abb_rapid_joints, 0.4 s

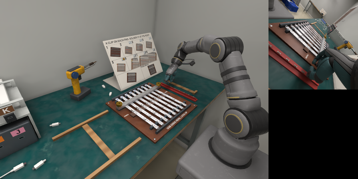R joints 28 35 -6 76 36 89 -125, 463 -148 35, 0 0 -100, 9 100 0, 3, tips 15 28 90, 15 51 92, 5 36 62. Torso joints 378. Base. Camera 58 531 450, 62 -59 -52, -68 -73 2
MoveAbsJ [27.9,35.3,-6.3,76.0,35.6,89.4,-125.4], vmax, fine, tool0;
g_MoveTo 3.1;
Set_thumb [14.7,28.1,90.2];
Set_index [14.8,51.4,92.1];
Set_middle [5.5,36.2,62.3];
Set_torso [378.0];
Set_base [0.0,0.0,0.0];

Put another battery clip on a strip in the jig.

MoveAbsJ [29.3,38.7,-6.4,74.3,35.5,88.5,-127.6], vmax, fine, tool0;
g_MoveTo 3.2;
Set_thumb [14.9,28.9,90.3];
Set_index [14.8,51.3,92.0];
Set_middle [5.5,36.2,62.1];
